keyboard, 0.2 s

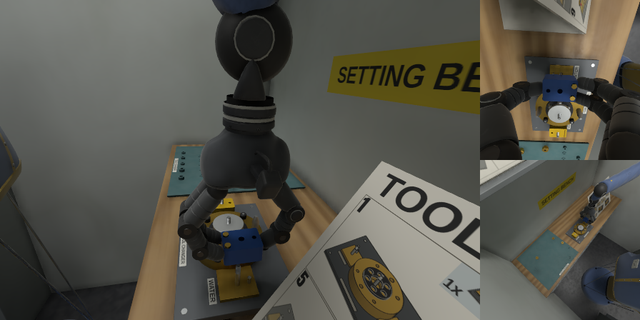R 12 234 251, 0 100 1, -98 0 -19, 51, tips 0 -38 164, 15 36 163, -15 36 163. Camera 328, 2 37 93, 100 -5 0

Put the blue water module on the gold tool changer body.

> a1 f10 s3 q1 x15
